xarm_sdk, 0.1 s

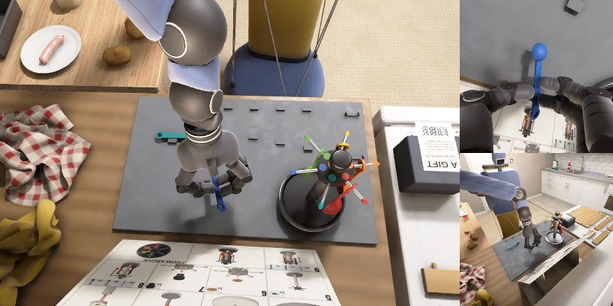R 873 -48 917, 26 9 -96, -45 89 -3, 5, tips 0 -15 157, 15 13 160, -15 13 160. Base. Camera 1040 48 1555, -37 -12 -92, -21 98 -5
arm.set_servo_cartesian([873.4, -47.7, 916.7, -178.0, 15.6, -153.0])
arm.set_gripper_position(29)
arm.move_thumb(0.0, -14.8, 157.1)
arm.move_index(15.2, 12.6, 160.2)
arm.move_middle(-15.2, 13.3, 159.8)
base.move(0.0, 0.0, 0.0)

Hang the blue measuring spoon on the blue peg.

arm.set_servo_cartesian([873.8, -35.8, 936.2, -181.5, 26.5, -142.3])
arm.set_gripper_position(0)
arm.move_thumb(0.0, -12.5, 156.5)
arm.move_index(15.2, 8.3, 158.1)
arm.move_middle(-15.2, 10.1, 158.1)
base.move(0.0, 0.1, 0.0)
